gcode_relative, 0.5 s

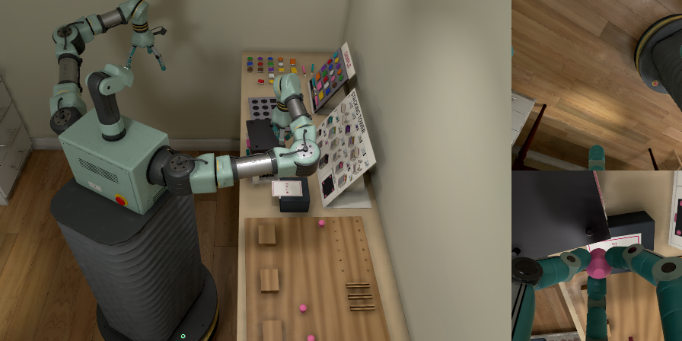R 483 -342 251, 0 0 -100, -17 -98 0, 16, tips 0 -14 146, 15 9 146, -14 8 146. L 561 328 309, 0 0 -100, 0 -100 0, 142, tips 0 82 147, 71 -41 147, -71 -41 147. Base. Camera -634 -809 1391, 60 31 -74, 48 -88 2

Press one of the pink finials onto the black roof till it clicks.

T1 G91 G1 X90.5 Y71.0 Z1.4 A0.0 B0.4 C0.9 S1.1
T2 G91 G1 X0.2 Y0.6 Z-0.2
